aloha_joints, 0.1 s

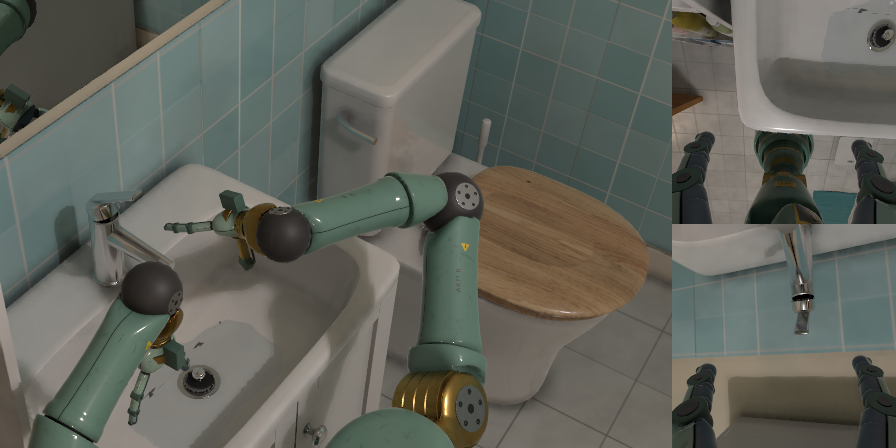R joints 152 56 -109 124 61 -81 -10, 462 -199 1068, 90 -20 -40, 22 98 0, 83, tips 0 -50 97, 0 49 97. L joints 117 21 -67 99 -69 115 -4, 357 20 991, 0 0 -100, 0 -100 0, 83, tips 0 50 96, 0 -49 97. Torso joints 206. Camera -194 628 2021, 35 -65 -68, -85 -53 7
[2.035, 0.364, -1.165, 1.736, -1.199, 2.006, -0.062, 1.00, 0.000, 0.050, 0.096, 0.000, -0.049, 0.097, 2.651, 0.983, -1.894, 2.171, 1.068, -1.419, -0.173, 1.00, 0.000, -0.050, 0.097, 0.000, 0.049, 0.097, 0.206]

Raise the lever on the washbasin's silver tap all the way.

[2.039, 0.363, -1.163, 1.733, -1.197, 2.009, -0.062, 1.00, 0.000, 0.050, 0.096, 0.000, -0.049, 0.097, 2.635, 1.000, -1.829, 2.188, 1.090, -1.465, -0.193, 1.00, 0.000, -0.049, 0.096, 0.000, 0.049, 0.097, 0.204]
